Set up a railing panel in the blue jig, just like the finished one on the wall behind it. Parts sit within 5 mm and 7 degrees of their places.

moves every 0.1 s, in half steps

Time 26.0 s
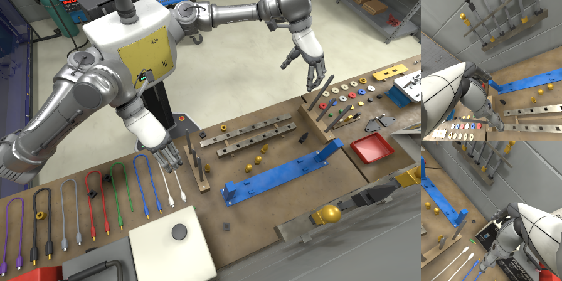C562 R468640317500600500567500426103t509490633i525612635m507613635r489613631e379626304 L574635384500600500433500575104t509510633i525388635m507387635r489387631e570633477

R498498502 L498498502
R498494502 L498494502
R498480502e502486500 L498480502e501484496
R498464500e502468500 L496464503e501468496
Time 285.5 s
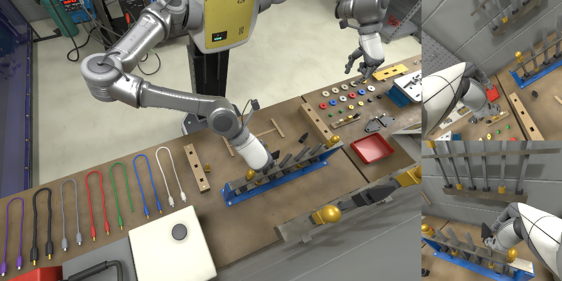C562 R550658317554581522538500407001t516537634i518561636m507549568r489546560e428612359 L636650399500600499462501592026t514478634i516420635m507453580r489457571e661587506

Rt502507499i501492498e508504497
R496498503500502498500t502505499i501493498m500500501r500500502
Rm500499502r500499502
Rt502506498m500499503r500499503
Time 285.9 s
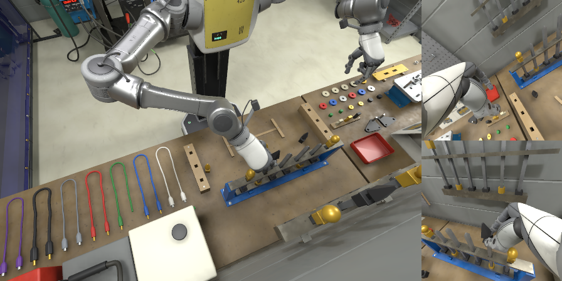C562 R550658317555581522537500407002t516536635i518561636m507548569r489546562e428612359 L636650399500600499462501592026t514478634i516420635m507453580r489457571e661586506

hold
hold
hold
R496500501
hold
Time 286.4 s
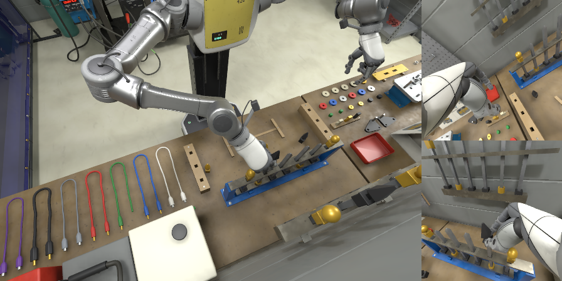C562 R550658317555581522537500407002t516536634i518561636m507548571r489545563e428612359 L636650399500600499462501592026t514478634i516420635m507453580r489457571e661586505

R496500501
hold
hold
hold
R496498503502500498500
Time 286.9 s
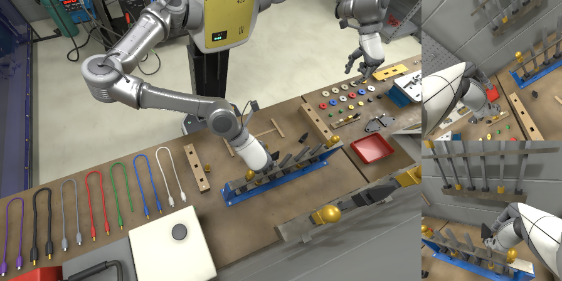C562 R550658317555581522537500407002t516536634i518561636m507548571r489545563e427613359 L636650399500600499462501592026t514478634i516420635m507453580r489457571e661586505

R496500501503502495500
R496502501503502491500
R496502501505502491500
R496502501505504491500
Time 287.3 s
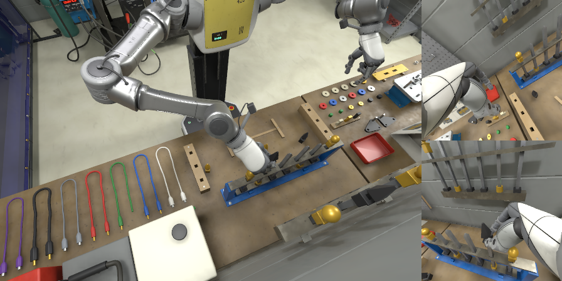C562 R550659317560577523535501406002t516536634i518561636m507548571r489545563e426615360 L636650399500600499462501592026t514478634i516420635m507453580r489457571e661586506

R496502501504504489500
R498504500505502491500
R498508500
R498508502
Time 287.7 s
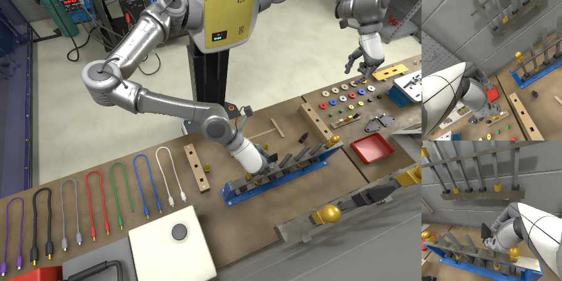C562 R550660316563573524534501406002t516536634i518561636m507548571r489545563e425618360 L636650399500600499462501592026t514478634i516420635m507453580r489457571e661586506

R498510502
R498510502
R498510502e504502497
R498510502t503507498m500500501
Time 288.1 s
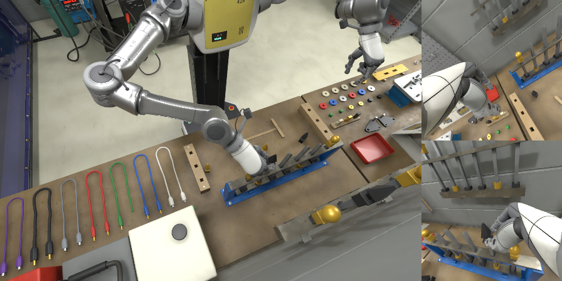C562 R550663316563573524534501406002t516536634i518561636m507548571r489545563e425619360 L636650399500600499462501592026t514478634i516420635m507453580r489457571e661587506

R498508502t503507498
R498508502t503507499
R498510502t503507499
R498512502t503507499
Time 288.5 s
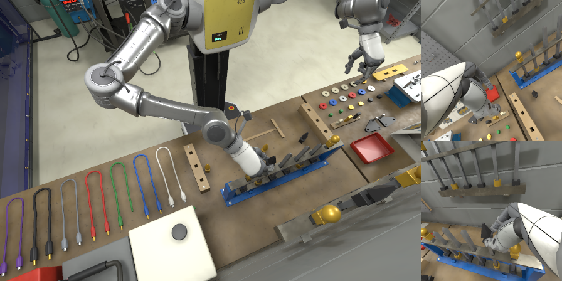C562 R550665316563573524534501406002t516536635i518561636m507548572r489545563e425621360 L636650399500600499462501592026t514478634i516420635m507453580r489457571e660587506

R498510502t503506498
R496508503t503506498
R496504503t503506498
Rt503506499
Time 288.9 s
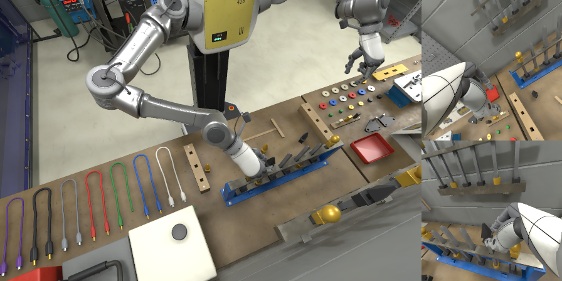C562 R550667316564573524534501406002t516536634i518561636m507548572r489545563e425623360 L636650399500600499462501592026t514478634i516420635m507453580r489457571e660587506

Rt503506499
R498498502t503506499
Rt502505499i500495499 L498502500t500499500i500501500
Rt501502500i500498500 L495516493500498500500t500496499i500505499
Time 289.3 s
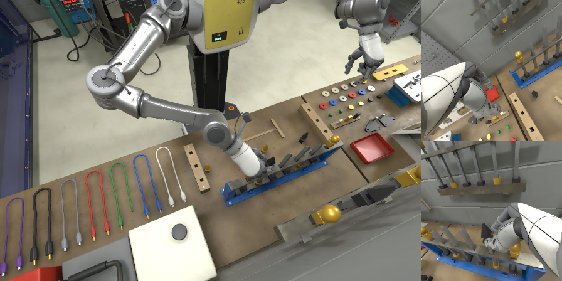C562 R550667316564573524534501406002t516536635i517561636m507548572r489545563e425623360 L636651398500600499461501592025t514478634i516421635m507453580r489457571e661587505

Rt500499500i501500500 L491532483500496502500t500499500i500501500
Ri500501500 L489552471499492504500
Rt500499499 L486568464495488507500
Ri500501500 L481580463493482509500
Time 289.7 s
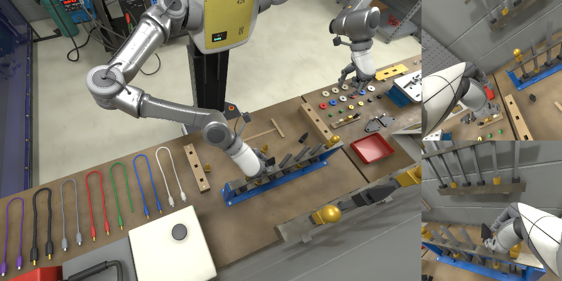C562 R550667316563573524534501406004t516534635i518562636m507548572r489545563e425623360 L634661393497600499456500590024t514477634i516422635m507453580r489457571e662590496

Rt500497499i500503499 L479586463492476512500e512540429
Rt499494500i499509499m500500502r500499502 L474590466490474514500e510548429
R496496503t499492500i499513499r500499505 L469590473488474514500e506558432
R486484498t499492500i499512500m500500502r500499506 L466590479490476512500
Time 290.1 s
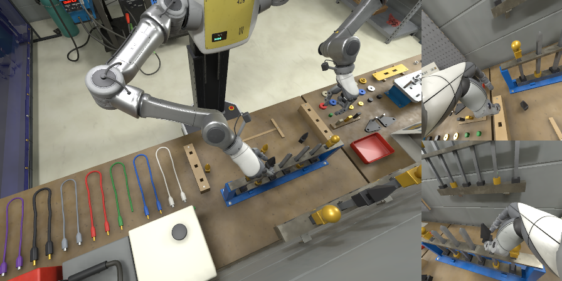C562 R549667316563573524534501406016t515528634i517573635m507548574r489544567e425622360 L627683384487599490439500579024t514477634i516422635m507453580r489457571e664600481

R472466493t499495500i499506500m500500502r500499505 L462590482490478510500
R459452487t500499500m499500506r500499503 L465584486491482508500
R451444484 L469576487493486505500
R449446488498500502500m500499504r500500501 L476562490494490503500e493552459
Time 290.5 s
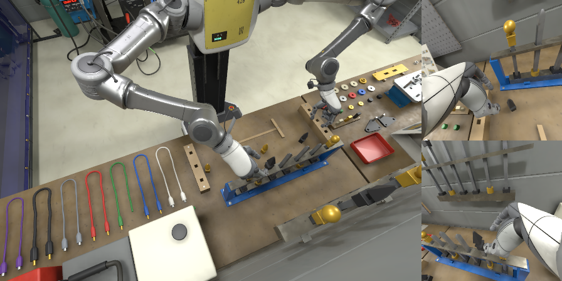C562 R540657313564573524534501406020t514525634i516577635m506547579r489543571e419614363 L620701380483597483429500571024t514477634i516422635m507453580r489457571e664616470

R450450494497500505500m500500501 L483552493494492503500
R440452506494498513500m500500501 L489536494496494503500
R426452519492498522500 L493524497498496502500
R418454532491498528500e460440539 L496512501498498500500
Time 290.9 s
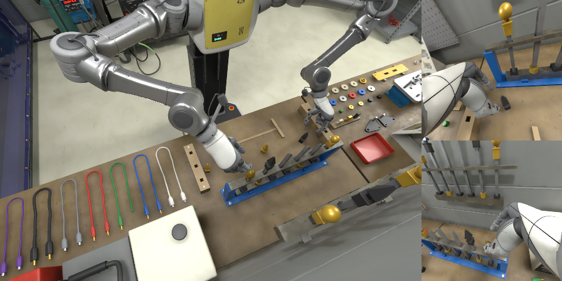C562 R526647315555581520534500406020t514525634i516577635m507547580r489543571e411603369 L618709379482597481426500568024t514477634i516422635m507453580r489457571e663623466

R416460541489498532500e459444544
R418464545488498535500e463454543
R419468549488496535500 L500498500
R419470549488496535500
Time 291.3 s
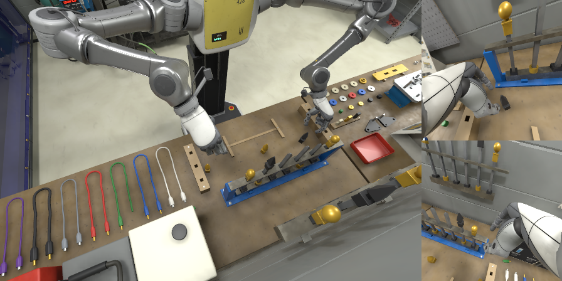C562 R507640324533593512535499407020t514525634i516577635m507547580r489543571e401592380 L618709378483597480426500568024t514477634i516422635m507453580r489457571e663624466

R419472549488498537500
R425478546488498535500
R432484542489496530500
R445490534490498526500
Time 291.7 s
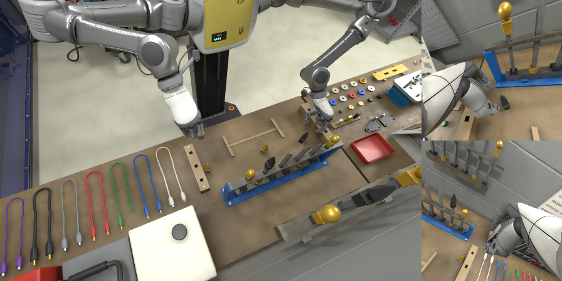C562 R490636333511599503537499407020t514525634i516577635m507547580r489543571e393588391 L618709378483597480426500568024t514477634i516422635m507453580r489457571e663624465

R456494526494498521500
R467496520495498517500 L500500502
R478496514496500513500
R489496508
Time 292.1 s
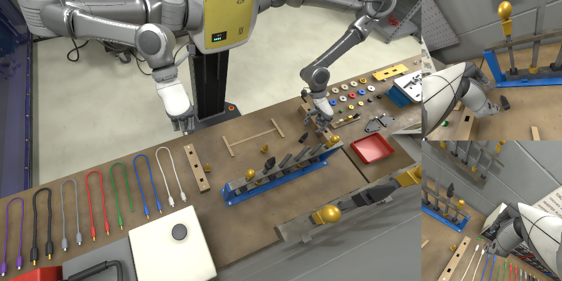C562 R483636336500600500537499407020t514525634i516577635m507547580r489543571e390588395 L618709378483597480426500568024t514477634i516422635m507453580r489457571e663624465

hold
hold
hold
hold
hold
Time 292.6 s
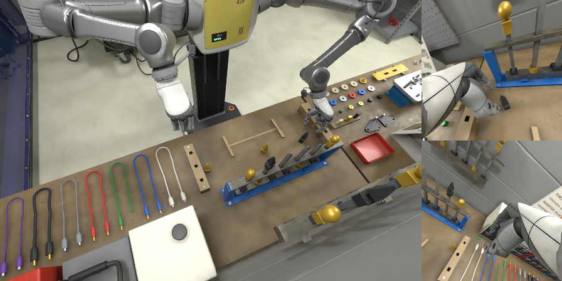C562 R483636336500600500537500407020t514525634i516577635m507547580r489543571e390588395 L618709378483597480426500568024t514477634i516422635m507453580r489457571e663624465

R501498504 L503498504
hold
hold
hold
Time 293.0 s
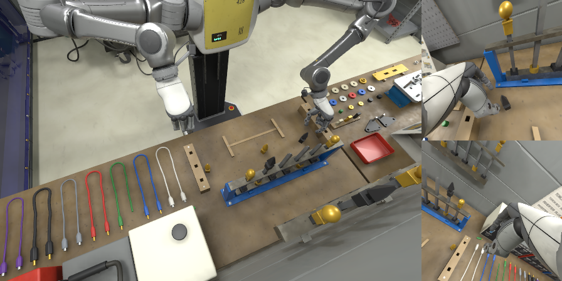C562 R483636336500600500537500407020t514525634i516577635m507547580r489543571e390588395 L618709379483597480426500568024t514477634i516422635m507453580r489457571e663624466

L498512498
L495526497500498500500
L493536495
L491540493t500499500i500501500e490528477
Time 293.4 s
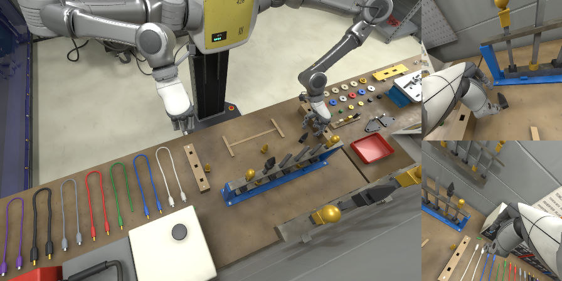C562 R483636336500600500537500407020t514525634i516577635m507547580r489543571e390588395 L617715377483597481426500567024t514477634i516422635m507453580r489457571e662628464

L491540495t501496500i500505500e490526479
L493536495e491526483
L495532497t501496500i500505500
L495524497t501497500i500505500
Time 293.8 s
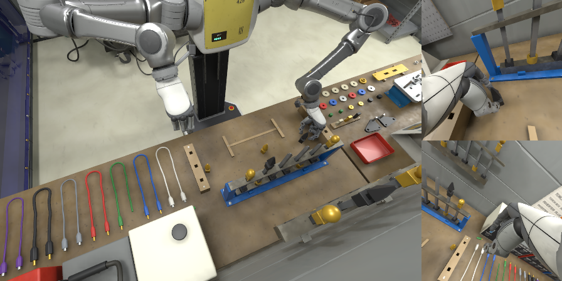C562 R483636336500600500537500407020t514525634i516577635m507547580r489543571e390587395 L616723376483597481426500567017t515473634i517427635m507453580r489457571e660634460

L496516499t501497500i500505500
L498512498t501497500i500505500
L498506500t500497500i500505500
Lt500497500i500505500
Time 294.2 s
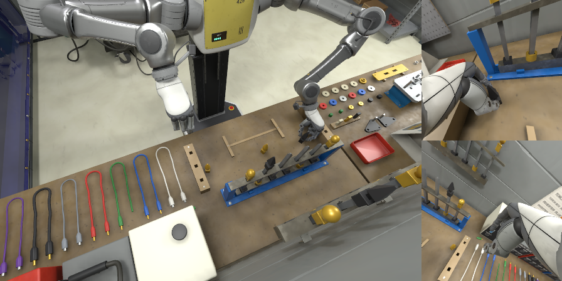C562 R483636336500600500537500407020t514525634i516577635m507547580r489543571e390587395 L615726375483597480426500567011t515469634i517433636m507453580r489457571e659636459

L500500502t500497500i500505500
Lt501496500i501505500
Li501506500
Lt501496500i501506500
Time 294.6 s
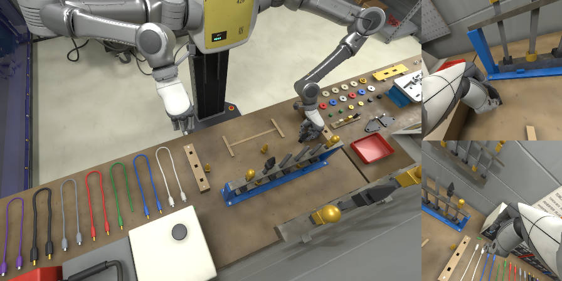C562 R483636336500600500537500407020t514525634i516577635m507547580r489543571e390587395 L615726375483597480426500567005t516466634i517438636m507453580r489457571e659637459

Lt500499500i500502499
Lt501495499i501506498m500500499r500500499
L498500502t501490497i502510496m500500496r500500497
Lt501488496i502512495
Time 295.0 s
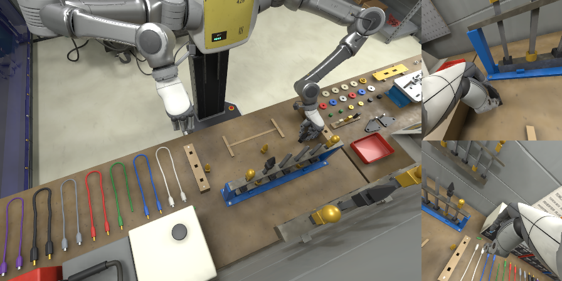C562 R483636336500600500537500407020t514525634i516577635m507547580r489543571e390587395 L615726375483597480426500567003t516465634i518440635m507453578r489457569e659637459

L500496502t501488497m500500496r500500497
L500478502t501488497i501511496m500500497r500500497
L498458500t501489497m500500497r500500497
R501498504 L491436495500502500500t501489497m500500497r500500497e506456497
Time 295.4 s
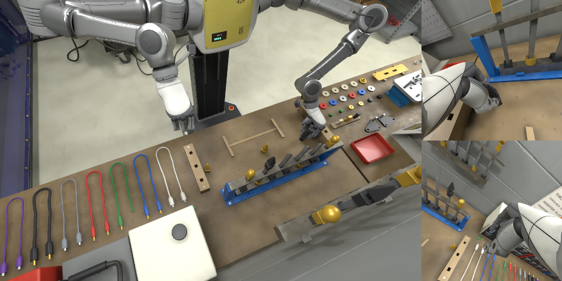C562 R483636336500600500537500407020t514525634i516577635m507547580r489543571e390587395 L615722375483597480426500567002t516464634i517440635m507453574r489457566e660634460

L488418490500504500500t501489497i502512496m500500497r500499497e502442489
L485408484500506500500t501489497m500500497r500499497e503436493
L480402481500508500500t501489497m500500497e501438492
L480400481500510500500t501489497m500500497r500499498e497434492
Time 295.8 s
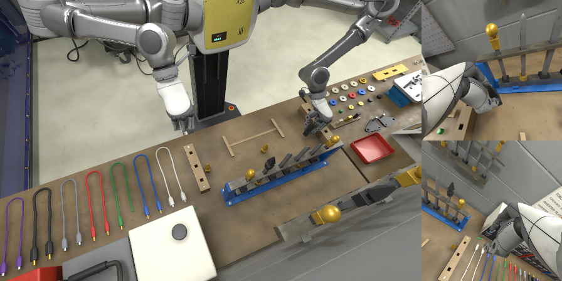C562 R484636336500600500537500407020t514525634i516577635m507547580r489543571e390588394 L612703372482596481429501570002t516464634i517440635m507453571r489456562e661621459

L482402477502512500500t501489497m500499498
L481402473502512500500t501489497m500499498r500499499
L481404471500514500500t501489497r500498499
L480406465500516500500t501489497e485436486
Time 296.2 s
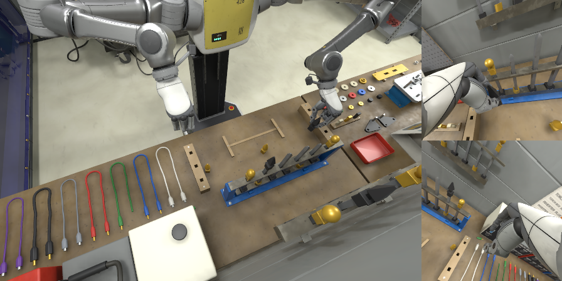C562 R484636336500600500537500407020t514525634i516577635m507547580r489543571e390588394 L607679365480597483437500578003t516464634i517440635m507452568r489454560e659608458

R500498502 L481410459500518500500t501489497
L481416450500520500500t501489497
L482424442500522500500t501489497
L485436436498524500500t501489497
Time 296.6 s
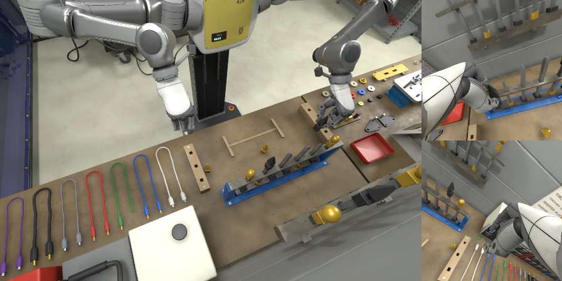C562 R484636336500600500537500407020t514525634i516577635m507547580r489543571e390587394 L602662353478597487450500587003t516464634i517440635m507452568r489453560e655596453

L488452433498522500500t501489497e473474462
L494474440498516500500t501489497
L497490450498512500500t501489497
L499500462t501489497
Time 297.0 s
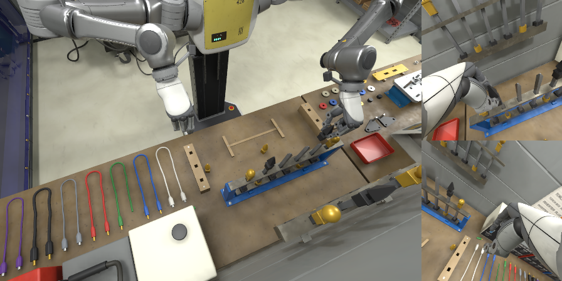C562 R483636336500600500537500407020t514525634i516577635m507547580r489543571e390588394 L601657340476597490461500592003t516464634i517440635m507452568r489453560e650592446

L502504475498502498500t501489497
L502504489t501489497
L502502500500500500500t501489497
Lt501489497
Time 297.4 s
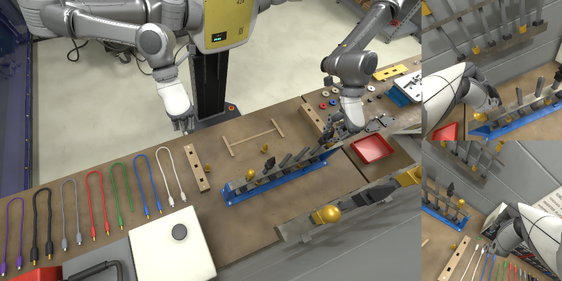C562 R483636336500600500537500407020t514525634i516577635m507547580r489543571e390588395 L601658337476597490461500592003t516464634i517440635m507452568r489453560e649594443

L501498504498500500500t501489497
Lt501489497
Lt501488497
Lt500488497
L505502503498498500500t500488496
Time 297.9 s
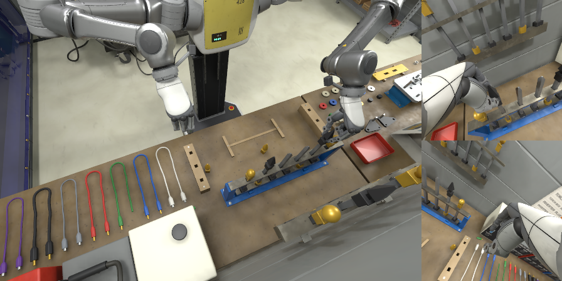C562 R483636336500600500537500407020t514525634i516577635m507547580r489543571e390588395 L601658337476597489461501592003t516464634i517440635m507452568r489453560e649594443

L507504503496496501500t500488496
L505508503t500489496
L503510504t500489497
L501510504t500488497
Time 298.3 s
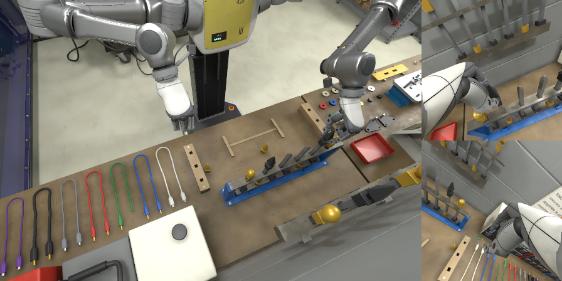C562 R484636336500600500537500407020t514525634i516577635m507547580r489543571e390588394 L602660337476596487460502592003t516465634i517440635m507452568r489453560e650596443

L499508504t500488497i502511496
L498508502t500488497
L500510502t500488496
L503510504t501488496
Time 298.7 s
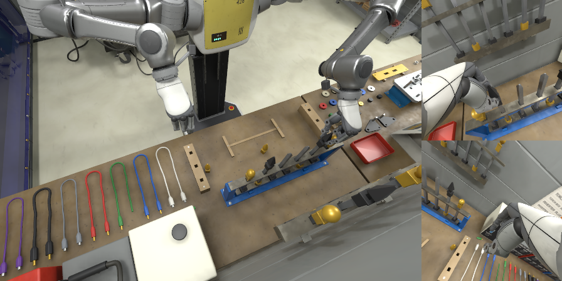C562 R483636336500600500537500407020t514525634i516577635m507547580r489543571e390588394 L601663337476596487460502592003t516465634i518440635m507452568r489453560e650597443

L501510504t501488496
L501508504t500488497
L500508502t500488497
L500510502t500488497
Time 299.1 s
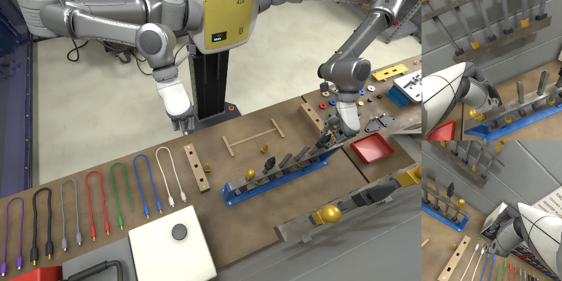C562 R484636336500600500537500407020t514525634i516577635m507547580r489543571e390588394 L602665337476596487460502592003t516464634i518440635m507452568r489453560e650599443

L501510504t500488496
L501508504t501488496e497500494
Lt501488496
Lt500488497
